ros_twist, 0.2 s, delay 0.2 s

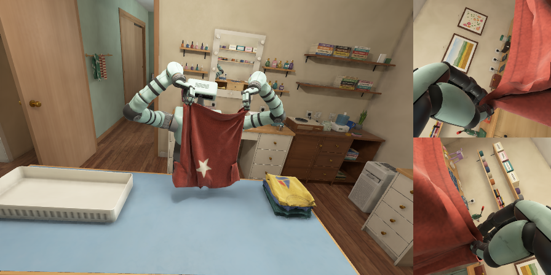R 490 -86 1313, 57 0 -82, 63 64 43, 0, tips 14 39 101, 18 49 104, 3 46 103. L 479 186 1312, 55 0 -83, -64 65 -42, 0, tips 12 -39 102, 17 -47 105, 4 -45 103. Base. Camera 1281 -91 1514, -91 12 -41, 8 99 11

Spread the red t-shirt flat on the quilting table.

right_twist: {linear: {x: -0.012, y: 0.002, z: 0.011}, angular: {x: 0.00, y: -0.03, z: -0.02}}
right_gripper: {position: 0.000}
right_thumb: {thumb_x: 0.000, thumb_y: 0.000, thumb_z: 0.000}
right_index: {index_x: 0.000, index_y: 0.000, index_z: 0.000}
right_middle: {middle_x: 0.000, middle_y: 0.000, middle_z: 0.000}
left_twist: {linear: {x: -0.002, y: 0.004, z: 0.012}, angular: {x: 0.00, y: 0.00, z: 0.00}}
left_gripper: {position: 0.000}
left_thumb: {thumb_x: 0.000, thumb_y: 0.000, thumb_z: 0.000}
left_index: {index_x: 0.000, index_y: 0.000, index_z: 0.000}
left_middle: {middle_x: 0.000, middle_y: 0.000, middle_z: 0.000}
cmd_vel: {linear: {x: 0.000, y: 0.000}, angular: {z: 0.00}}
